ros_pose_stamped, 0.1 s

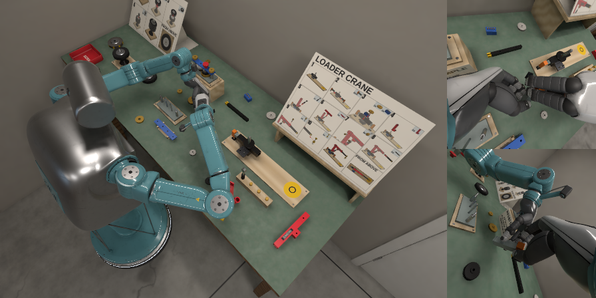R 523 -144 147, 34 18 -92, 53 78 34, 11, tips 15 35 124, 23 61 125, 7 61 125. L 512 -114 123, -63 -58 -52, -72 19 67, 12, tips 16 -35 123, 23 -62 125, 7 -62 124. Base. Camera 77 -740 1043, 35 39 -85, 74 -68 0
right_pose: {position: {x: 0.5231, y: -0.1439, z: 0.1466}, orientation: {x: 0.305, y: 0.932, z: 0.140, w: 0.135}}
right_gripper: {position: 0.0106}
right_thumb: {thumb_x: 0.0153, thumb_y: 0.0349, thumb_z: 0.1237}
right_index: {index_x: 0.0231, index_y: 0.0606, index_z: 0.1246}
right_middle: {middle_x: 0.0069, middle_y: 0.0605, middle_z: 0.1250}
left_pose: {position: {x: 0.5120, y: -0.1139, z: 0.1232}, orientation: {x: 0.637, y: -0.596, z: -0.038, w: 0.488}}
left_gripper: {position: 0.0115}
left_thumb: {thumb_x: 0.0161, thumb_y: -0.0353, thumb_z: 0.1234}
left_index: {index_x: 0.0229, index_y: -0.0618, index_z: 0.1249}
left_middle: {middle_x: 0.0068, middle_y: -0.0618, middle_z: 0.1245}
base: {forward: 0.0000, left: 0.0000, turn_left: 0.000}

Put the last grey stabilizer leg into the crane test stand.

right_pose: {position: {x: 0.5232, y: -0.1439, z: 0.1470}, orientation: {x: 0.305, y: 0.932, z: 0.140, w: 0.135}}
right_gripper: {position: 0.0000}
right_thumb: {thumb_x: 0.0182, thumb_y: 0.0583, thumb_z: 0.1142}
right_index: {index_x: 0.0220, index_y: 0.0513, index_z: 0.1216}
right_middle: {middle_x: 0.0058, middle_y: 0.0476, middle_z: 0.1190}
left_pose: {position: {x: 0.5118, y: -0.1140, z: 0.1231}, orientation: {x: 0.637, y: -0.596, z: -0.038, w: 0.488}}
left_gripper: {position: 0.0132}
left_thumb: {thumb_x: 0.0161, thumb_y: -0.0349, thumb_z: 0.1232}
left_index: {index_x: 0.0230, index_y: -0.0625, index_z: 0.1247}
left_middle: {middle_x: 0.0068, middle_y: -0.0634, middle_z: 0.1245}
base: {forward: 0.0000, left: -0.0001, turn_left: 0.000}
